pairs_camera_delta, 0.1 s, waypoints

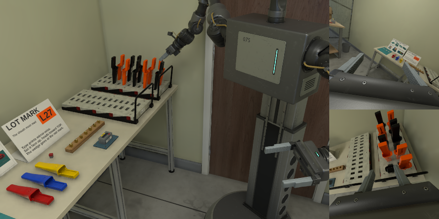R -10 -326 1832, -67 52 53, 37 -39 85, 53. L 310 155 798, -99 14 -2, -10 -62 78, 110. Base. Camera 871, -4 -87 -49

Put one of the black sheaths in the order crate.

R: position x=+6 y=+1 z=+23 rotation rx=+0.1 ry=+0.2 rz=+0.0 | L: position x=-1 y=+0 z=+0 rotation rx=+0.0 ry=+0.0 rz=-0.1 | base forward=+0 left=+0 turn_left=+0.0
